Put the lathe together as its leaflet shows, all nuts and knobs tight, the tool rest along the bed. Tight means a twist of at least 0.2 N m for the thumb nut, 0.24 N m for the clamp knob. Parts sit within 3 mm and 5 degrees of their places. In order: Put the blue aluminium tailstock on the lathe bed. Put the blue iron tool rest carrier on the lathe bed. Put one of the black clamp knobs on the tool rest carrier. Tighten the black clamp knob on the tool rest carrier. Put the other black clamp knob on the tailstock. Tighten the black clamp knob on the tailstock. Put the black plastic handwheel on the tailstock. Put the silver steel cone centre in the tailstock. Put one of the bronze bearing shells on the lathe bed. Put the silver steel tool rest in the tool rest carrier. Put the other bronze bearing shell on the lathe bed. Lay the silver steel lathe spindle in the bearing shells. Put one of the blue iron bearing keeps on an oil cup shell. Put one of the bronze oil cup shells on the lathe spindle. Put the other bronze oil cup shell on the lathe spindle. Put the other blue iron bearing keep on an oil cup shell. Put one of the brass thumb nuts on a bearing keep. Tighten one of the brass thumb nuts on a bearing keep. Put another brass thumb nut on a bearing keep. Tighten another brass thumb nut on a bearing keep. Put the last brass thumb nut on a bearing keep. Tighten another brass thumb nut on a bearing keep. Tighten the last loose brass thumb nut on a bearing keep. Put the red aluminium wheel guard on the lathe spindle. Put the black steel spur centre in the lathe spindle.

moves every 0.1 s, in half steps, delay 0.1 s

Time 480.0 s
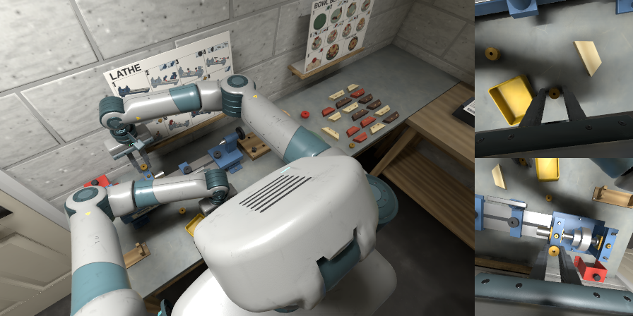C555 R422683368500600500416500445023e505617388 L489727341500600500582500557039e410650313

R501498498500606500500
R501498498500606500500
R501498498500606500500
R501498498500604500500
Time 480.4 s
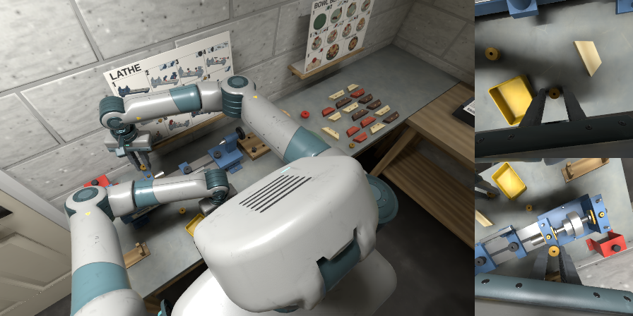C555 R422683368500600500400500502023e505617388 L489727341500600500582500557039e410650313

R501498498500604500500
R501498498500596500500
R501498498500568500500
hold
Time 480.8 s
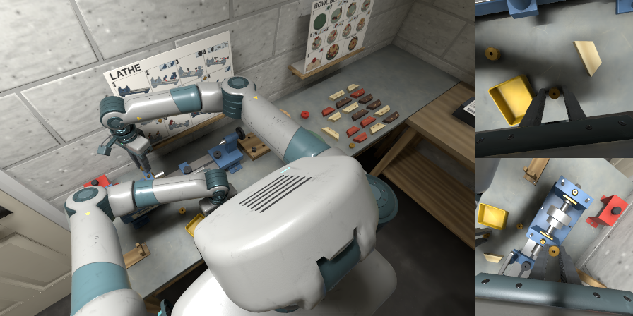C555 R422683368500600499417500556023e505618388 L489727341500600500582500557039e410650313

R501498498500514500500
hold
hold
R501498498500500500515
